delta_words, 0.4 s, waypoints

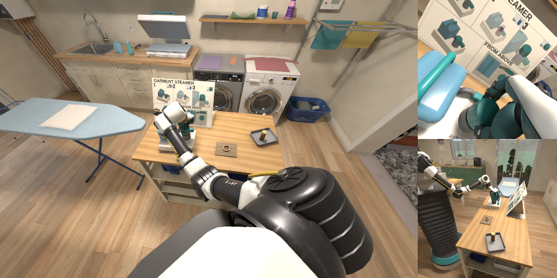R -137 559 564, -1 100 -1, 16 1 99, 43, tips 15 17 124, 24 74 125, 6 75 125, -10 43 55, -22 42 51. Base. Head -38 49. Camera 696, 0 76 65, 100 0 0

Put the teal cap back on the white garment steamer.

R right 2 down 2 cw 48 tipright 1 close 15t503542485i497479494m500480493r500500500l500500500 B500500500
